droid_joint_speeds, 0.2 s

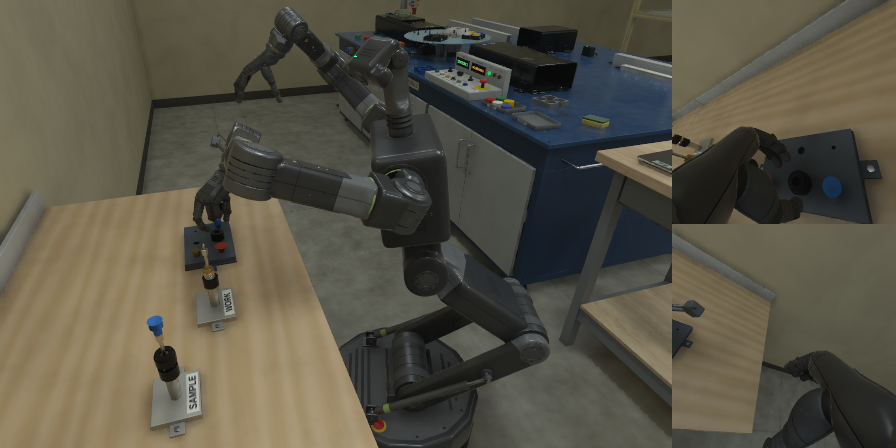R joints 133 51 -74 105 -88 104 -125, 451 -223 1153, 0 0 -100, 100 0 0, 96, tips 15 -12 123, 21 106 124, 4 106 125, -13 107 122, -28 104 102. L joints 123 20 -105 101 81 -102 125, 519 102 929, 0 0 -100, -64 -77 0, 46, tips 15 -16 125, 23 -77 126, 7 -77 125, -10 -40 66, -21 -39 60. Torso joints 180. Camera 147 1084 1525, 6 -85 -52, -100 -6 -1

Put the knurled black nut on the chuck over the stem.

[0.00, 0.00, 0.00, 0.00, 0.00, 0.00, 0.00, 0.00, 0.000, 0.000, 0.000, 0.000, 0.000, 0.000, 0.000, 0.000, 0.000, 0.000, 0.000, 0.000, 0.000, 0.000, 0.000, -0.11, 0.01, -0.05, 0.06, -0.11, 0.07, 0.11, 0.53, 0.000, -0.007, 0.000, 0.000, 0.008, 0.000, 0.000, 0.007, 0.000, 0.000, 0.000, 0.000, 0.000, 0.000, 0.000, 0.000]
